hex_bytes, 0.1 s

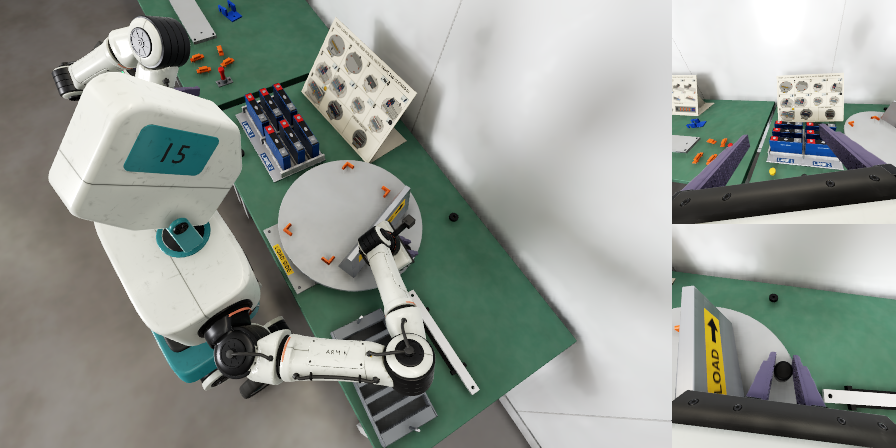R 281 995 399, 55 79 27, 45 -1 -89, 29. L -376 756 788, 70 43 57, 66 -8 -75, 128. Base. Camera 1096, 6 90 43, 100 -6 0

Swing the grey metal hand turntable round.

8A975E8838497E2796CB2800800800800800800000800800800
